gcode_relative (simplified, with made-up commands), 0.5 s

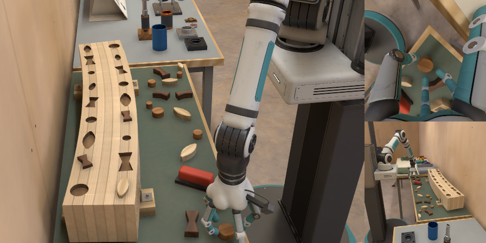R 361 431 38, 0 -1 -100, 97 -25 0, 52, tips 0 -34 147, 113 -37 129, 20 28 146, -20 28 147, -112 -36 129. Base. Camera 580 1144 826, -13 -82 -56, -99 15 0

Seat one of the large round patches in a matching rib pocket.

G91 G1 X1.5 Y-0.9 Z-11.0 A0.0 B0.0 C0.0 S34.8
M100 (thumb) 0.0 8.2 0.0
M100 (middle) -4.0 -6.3 0.1
M100 (ring) 4.6 -6.0 0.1
